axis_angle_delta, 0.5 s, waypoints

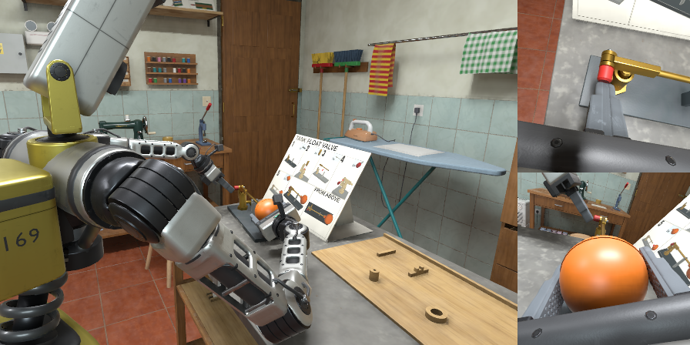R 588 -25 91, 53 85 0, 75 -47 47, 79. L 680 201 90, 60 -36 -72, -52 -86 0, 0. Base. Camera -220 -601 472, 77 58 -26, 60 -80 1

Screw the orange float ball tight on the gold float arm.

right position: 0.0 0.0 0.0; rotation: 0.53 0.85 0.00 64.5; gripper: 7.7
left position: 0.0 0.0 0.1; gripper: 0.0
base: 0.0 0.0 0.0
